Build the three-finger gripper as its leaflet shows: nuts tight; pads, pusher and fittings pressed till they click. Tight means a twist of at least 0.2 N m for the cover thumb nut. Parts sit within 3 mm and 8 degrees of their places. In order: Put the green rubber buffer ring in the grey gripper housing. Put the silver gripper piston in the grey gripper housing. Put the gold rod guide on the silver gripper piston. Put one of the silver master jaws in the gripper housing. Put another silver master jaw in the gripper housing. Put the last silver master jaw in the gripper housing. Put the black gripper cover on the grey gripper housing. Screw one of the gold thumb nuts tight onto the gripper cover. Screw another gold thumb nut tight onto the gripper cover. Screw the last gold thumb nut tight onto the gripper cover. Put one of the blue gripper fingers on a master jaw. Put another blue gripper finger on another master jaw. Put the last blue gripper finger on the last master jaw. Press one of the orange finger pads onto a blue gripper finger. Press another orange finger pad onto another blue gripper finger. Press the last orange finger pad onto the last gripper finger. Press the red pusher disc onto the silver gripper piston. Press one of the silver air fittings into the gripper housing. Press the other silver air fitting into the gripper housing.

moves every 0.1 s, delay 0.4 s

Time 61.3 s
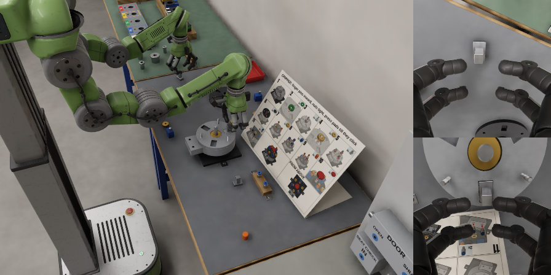C544 R522724499500600500467500594023t518481631i518519631m482519630r482481630e453677467 L469738606500600499576500565034t519525631i518475631m482475631r482525631e407687562

R507512447499503500500
R505517453499503500500
R504522461499503500500
R502523474
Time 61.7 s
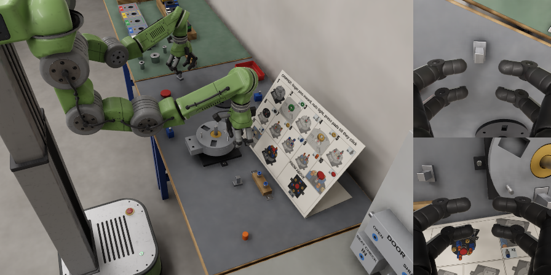C544 R525724477501600501472499596023t518481631i518519631m482519630r482481630e452679458 L469738606500600499576500565034t519525631i518475631m482475631r482525631e407687562

R500521487
R499514496
R499506499
hold
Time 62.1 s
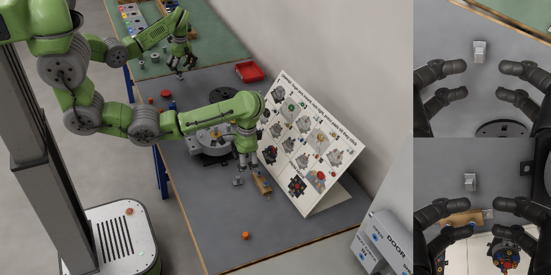C544 R528732458500600501475499597023t518481631i518519631m482519630r482481630e452681451 L469738606500600500576500565034t519525631i518475631m482475631r482525631e407687562

hold
R499504500i500501500m500501500r500499500
R500509500500499500500
R500513501
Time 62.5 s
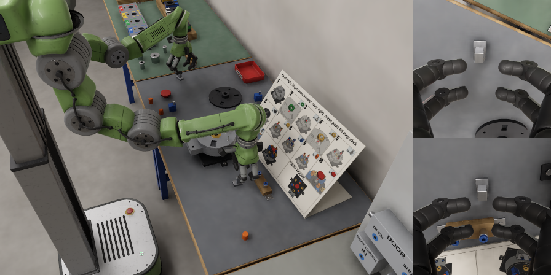C544 R529738454500600500476500597023t518481631i518519631m482519630r482481630e452684450 L469738606500600500576500565034t519525631i518475631m482475631r482525631e407687562

R500515501
R498514501
R498509500500500499500
R499504499
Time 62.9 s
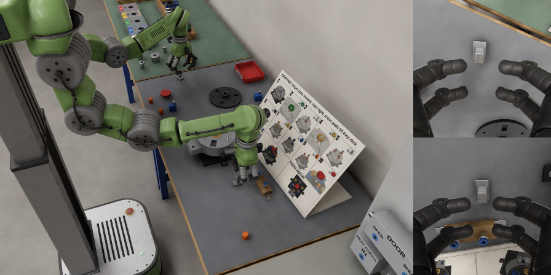C544 R529739454500600500476500597023t518480631i518520631m482519631r482481630e452684450 L469738606500600500576500565034t519525631i518475631m482475631r482525631e407687562

hold
R499499500
hold
hold
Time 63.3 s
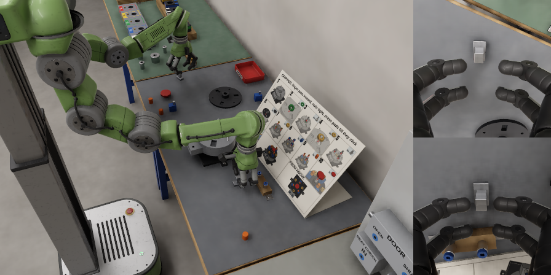C544 R529745455500600500475500597024t518480631i518520631m482520631r482480630e452686450 L469738606500600500576500565034t519525631i518475631m482475631r482525631e407687562

hold
Rt500506499i500495500m500495500r500505500
hold
Ri500495500m500495500r500505500
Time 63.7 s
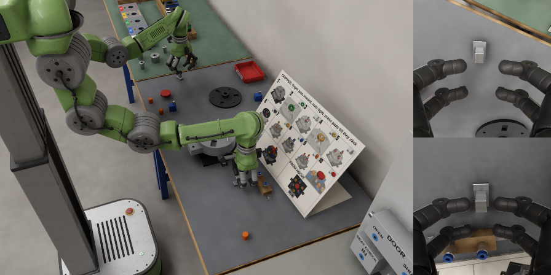C544 R529746455501600500475500597024t518480631i518520631m482520631r482480630e451686450 L469738606500600500576500565034t519525631i518475631m482475631r482525631e407687562

Rt500503500i500495500m500495500r500505500
Ri500495500m500495500r500505500
Rt500502500i500495500m500495500r500505500
Rt500498500i500498500m500495500r500505500
Ri500500499m500495500r500505500
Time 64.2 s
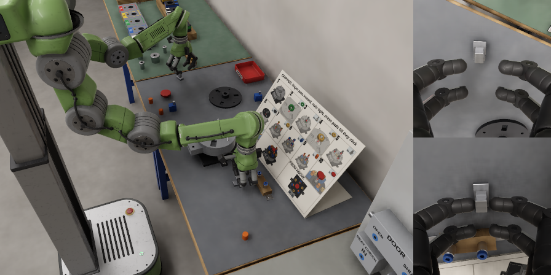C544 R529746455501600500475500597013t518486630i518515631m482515631r482485630e451686450 L469738606500600500576500565034t519525631i518475631m482475631r482525631e407687562

Rm500495500r500505500
Rt500501500i500499500m500499500r500501500
Rt500504499i500495498m500497498r500503498
Rt500506498i500491497m500494496r500506496
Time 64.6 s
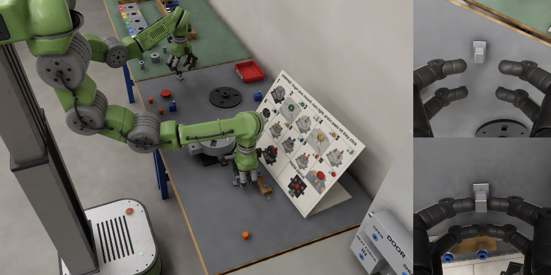C544 R529746455501600500475500597010t518486631i518512631m482509631r482491631e451686450 L469738606500600500576500565034t519525631i518475631m482475631r482525631e407687562

Rt500506497i500490495m500492495r500508495
R499496500m500493496r500507496
R499491500t500507497i500491496m500493496r500507496
R499483500500498500500
R499474500500495500500
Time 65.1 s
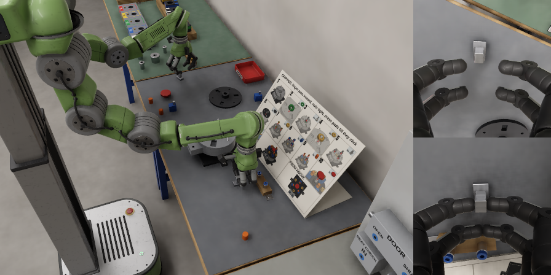C544 R529746455501600500475500597008t518487631i518511630m482506630r482494630e451686450 L469738606500600500576500565034t519525631i518475631m482475631r482525631e407687562

R497463502500490500500i500490495
R495455505500485500500
R491451512500479501500
R486451521500473501500
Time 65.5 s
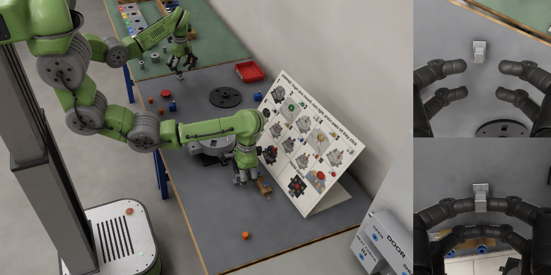C544 R529743455501600500474500597007t518488631i518511631m482506630r482494630e451685450 L469738606500600500576500565034t519525631i518475631m482475631r482525631e407687562

R481458529500466501500e491472510 Le501501501
R476468534500460501500
R473479537499457501500
R470488538499456501500
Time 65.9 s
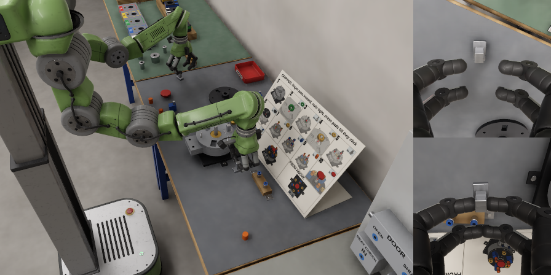C544 R528728456502600500459500591007t518488631i518511631m482506630r482494630e451679451 L469738606500600500576500565034t519525631i518475631m482475631r482525631e407687562

R469495539500457501500
R470499539500457501500
R471503539500457501500
R473504539501456501500e488502508
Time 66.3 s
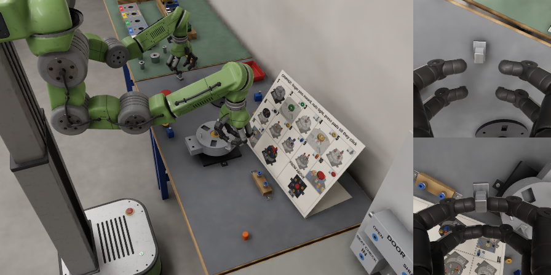C544 R520713468501600501420501560007t518488631i518511631m482506630r482494630e445670455 L469738606500600500576500565034t519525631i518475631m482475631r482525631e407687562

R474508539501457501500e495504505 Le500497500
R475513541500457500500
R477520537500461500500
R481526528501469500500
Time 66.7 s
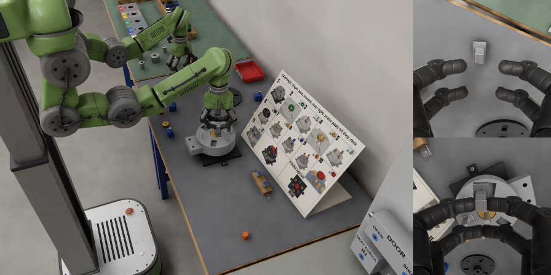C544 R506711487501600500400501494007t518488631i518511631m482506630r482494630e436668458 L469738606500600500576500565034t519525631i518475631m482475631r482525631e407687562

R488526516501479500500
R494522506501489500500
R498514501501496500500
hold
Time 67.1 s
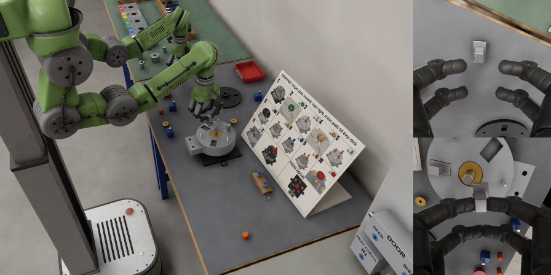C544 R497715502500600499418500443007t518488631i518511631m482506630r482494630e432670462 L469738606500600499576500565034t519525631i518475631m482475631r482525631e407686562

hold
hold
R500500498
R500502497
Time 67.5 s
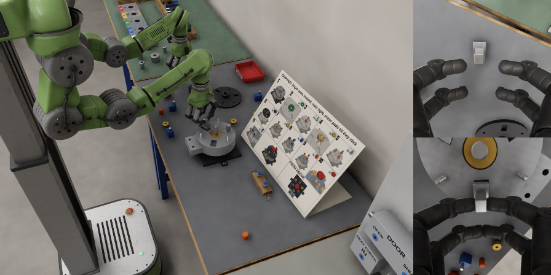C544 R492726508500600500436500423007t518488631i518511631m482506630r482494630e431675462 L469738606500600499576500565034t519525631i518475631m482475631r482525631e407686562

R500503497
R499503498
hold
R498502499
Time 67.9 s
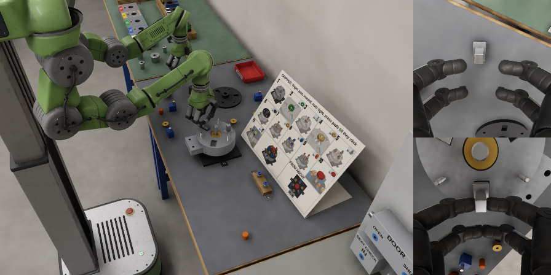C544 R493726508500600500436500423007t518488631i518511631m482506630r482494630e431675462 L469738606500600499576500565034t519525631i518475631m482475631r482525631e407686562

R500502499
hold
R501500499
R500501500
